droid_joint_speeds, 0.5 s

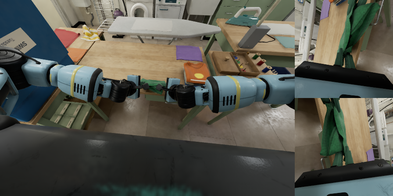R joints 111 31 -115 116 15 -56 20, 542 -50 890, 73 34 -60, 63 0 77, 8. L joints 112 35 -116 118 15 -54 19, 540 71 892, 72 -34 -60, -64 0 -77, 8. Torso joints 432. Base. Head 6 57. Camera 170 7 1328, 54 5 -84, 10 -100 0

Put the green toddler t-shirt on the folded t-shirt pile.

[0.48, -0.04, -0.01, -0.16, 1.31, 0.33, -0.53, 0.95, 0.56, -0.08, -0.09, -0.17, 1.39, 0.35, -0.55, 0.95, -0.004, 0.000, 0.000, 0.000, 0.00, 0.00]
